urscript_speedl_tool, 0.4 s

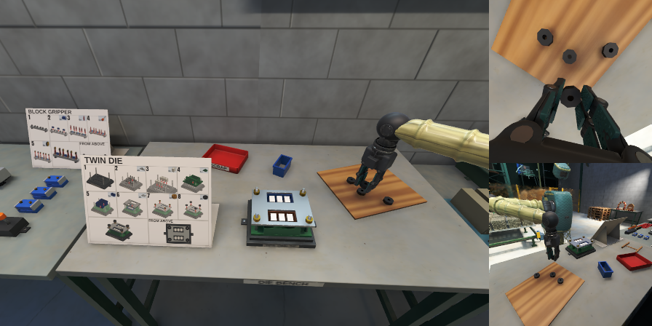R 449 539 570, -1 100 -1, 56 0 -83, 31. Base. Camera 659, 0 62 79, 100 0 0

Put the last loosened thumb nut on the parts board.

speedl(in_tool([0.231, -0.004, 0.081, 0.00, 0.00, 1.12]), a=5)
rq_move(210)
set_base([0.000, 0.000, 0.000])
